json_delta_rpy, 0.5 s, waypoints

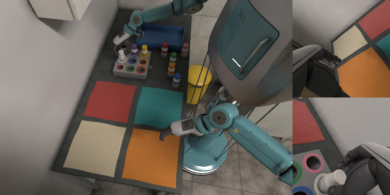R 478 -429 104, 2 0 -100, 100 7 2, 39, tips 15 20 124, 22 74 125, 3 75 125. L 334 170 203, 0 0 -100, -98 19 0, 96, tips 15 12 123, 21 -106 124, 4 -106 125. Base. Camera 506 400 885, -11 -53 -84, -98 21 0

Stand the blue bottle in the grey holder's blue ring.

{"right": {"position": {"x": 0.2, "y": 0.1, "z": 8.2}, "grip": 0.46, "thumb": {"thumb_x": 0.1, "thumb_y": -3.2, "thumb_z": 0.0}, "index": {"index_x": 0.0, "index_y": 2.3, "index_z": -0.1}, "middle": {"middle_x": 1.0, "middle_y": 2.3, "middle_z": 0.0}}, "base": {"forward": 0.1, "left": -0.1, "turn_left": 0.0}}
